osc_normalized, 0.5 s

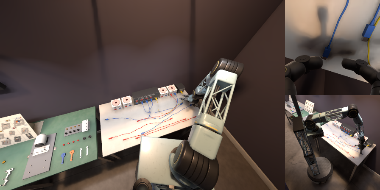R 732 -319 952, 21 -13 -97, 65 76 3, 36, tips 0 -31 158, 30 125 157, 0 29 160, -30 123 158. Base. Head 6 53. Camera 14 209 1994, 60 6 -80, 10 -100 0

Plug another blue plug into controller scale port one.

[0.008, -0.061, -0.101, 0.008, -0.008, -0.031, 0.52, 0.000, 0.000, 0.000, 0.000, 0.000, 0.000, 0.000, 0.000, 0.000, 0.000, 0.000, 0.000, 0.000, 0.000, 0.000, 0.000, 0.000]
